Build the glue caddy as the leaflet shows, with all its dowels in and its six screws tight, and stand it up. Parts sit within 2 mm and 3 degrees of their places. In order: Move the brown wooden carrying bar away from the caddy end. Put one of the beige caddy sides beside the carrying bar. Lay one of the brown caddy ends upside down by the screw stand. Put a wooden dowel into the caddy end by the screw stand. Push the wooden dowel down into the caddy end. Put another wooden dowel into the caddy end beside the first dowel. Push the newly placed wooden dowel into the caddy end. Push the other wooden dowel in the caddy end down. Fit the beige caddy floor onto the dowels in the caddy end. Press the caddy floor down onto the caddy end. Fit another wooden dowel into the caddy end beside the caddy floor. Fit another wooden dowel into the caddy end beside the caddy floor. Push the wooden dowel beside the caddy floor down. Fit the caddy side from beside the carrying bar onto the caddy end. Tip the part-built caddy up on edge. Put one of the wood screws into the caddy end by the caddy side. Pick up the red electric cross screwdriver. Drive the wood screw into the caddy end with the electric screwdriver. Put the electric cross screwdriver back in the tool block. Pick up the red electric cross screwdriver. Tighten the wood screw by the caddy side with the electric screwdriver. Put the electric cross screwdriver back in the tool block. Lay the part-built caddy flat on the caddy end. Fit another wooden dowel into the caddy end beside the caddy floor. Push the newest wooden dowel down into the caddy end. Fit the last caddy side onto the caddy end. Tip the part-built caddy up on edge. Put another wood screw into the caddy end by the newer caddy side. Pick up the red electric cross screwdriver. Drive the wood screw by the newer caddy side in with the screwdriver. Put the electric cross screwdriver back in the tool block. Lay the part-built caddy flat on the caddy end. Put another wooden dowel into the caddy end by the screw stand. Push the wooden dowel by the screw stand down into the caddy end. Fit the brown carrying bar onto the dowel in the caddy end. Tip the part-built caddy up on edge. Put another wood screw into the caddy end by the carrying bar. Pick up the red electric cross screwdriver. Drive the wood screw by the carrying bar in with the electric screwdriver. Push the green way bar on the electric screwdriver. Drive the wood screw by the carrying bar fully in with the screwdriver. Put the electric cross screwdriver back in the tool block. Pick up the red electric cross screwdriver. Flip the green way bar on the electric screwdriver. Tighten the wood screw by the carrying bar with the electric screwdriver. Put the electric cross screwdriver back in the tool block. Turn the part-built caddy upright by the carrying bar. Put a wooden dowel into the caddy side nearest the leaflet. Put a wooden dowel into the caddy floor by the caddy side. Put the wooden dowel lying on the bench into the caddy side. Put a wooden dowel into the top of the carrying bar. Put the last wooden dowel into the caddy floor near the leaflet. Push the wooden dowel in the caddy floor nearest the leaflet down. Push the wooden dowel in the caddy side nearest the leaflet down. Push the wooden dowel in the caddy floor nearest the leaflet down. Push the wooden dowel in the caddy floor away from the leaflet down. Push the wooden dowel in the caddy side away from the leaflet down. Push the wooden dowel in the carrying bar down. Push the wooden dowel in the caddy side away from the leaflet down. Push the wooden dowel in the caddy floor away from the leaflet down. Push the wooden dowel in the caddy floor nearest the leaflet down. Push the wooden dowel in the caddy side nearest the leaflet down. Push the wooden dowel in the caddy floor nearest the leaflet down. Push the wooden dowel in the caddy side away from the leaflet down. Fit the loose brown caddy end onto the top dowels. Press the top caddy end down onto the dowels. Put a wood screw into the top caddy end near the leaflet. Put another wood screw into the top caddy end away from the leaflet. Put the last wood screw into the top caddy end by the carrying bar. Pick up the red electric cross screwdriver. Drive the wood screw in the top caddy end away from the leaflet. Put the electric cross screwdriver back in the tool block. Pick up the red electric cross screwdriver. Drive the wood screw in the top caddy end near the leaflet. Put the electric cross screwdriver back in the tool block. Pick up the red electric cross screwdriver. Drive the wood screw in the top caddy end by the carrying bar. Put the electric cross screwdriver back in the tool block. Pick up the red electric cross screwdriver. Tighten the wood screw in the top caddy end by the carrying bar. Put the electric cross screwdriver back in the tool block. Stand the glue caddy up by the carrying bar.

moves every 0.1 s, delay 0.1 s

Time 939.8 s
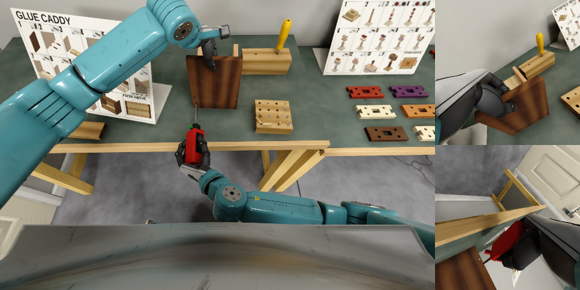C562 R483623315498508600410543495034t500524622i522570625m505577627e575603257 L495592365526597500499500400011t515467624i521441625m505440625e424565298 E500562

L498499510500497500500t506455473i498530484
L498499510500497500500
L497499511500497500500
L497499510501497500500
